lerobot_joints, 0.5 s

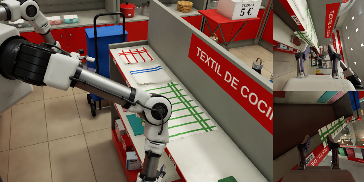R joints 53 54 85 120 -108 -158, 279 -570 834, 95 13 -28, -2 93 36, 52. L joints 93 -12 75 106 -83 100, 584 -75 1010, 9 -99 -5, -13 -6 99, 60. Torso joints 811. Camera -372 -755 1686, 74 33 -59, 43 -90 3
{"right_j1.pos": 52.8, "right_j2.pos": 53.7, "right_j3.pos": 85.5, "right_j4.pos": 119.9, "right_j5.pos": -108.4, "right_j6.pos": -158.5, "right_grip.pos": 54, "left_j1.pos": 92.9, "left_j2.pos": -12.4, "left_j3.pos": 74.8, "left_j4.pos": 105.8, "left_j5.pos": -82.6, "left_j6.pos": 99.5, "left_grip.pos": 62, "t1.pos": 811.1}

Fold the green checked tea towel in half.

{"right_j1.pos": 54.0, "right_j2.pos": 52.4, "right_j3.pos": 84.5, "right_j4.pos": 121.2, "right_j5.pos": -107.3, "right_j6.pos": -158.5, "right_grip.pos": 50, "left_j1.pos": 92.9, "left_j2.pos": -12.3, "left_j3.pos": 74.7, "left_j4.pos": 105.8, "left_j5.pos": -82.5, "left_j6.pos": 99.6, "left_grip.pos": 63, "t1.pos": 811.1}
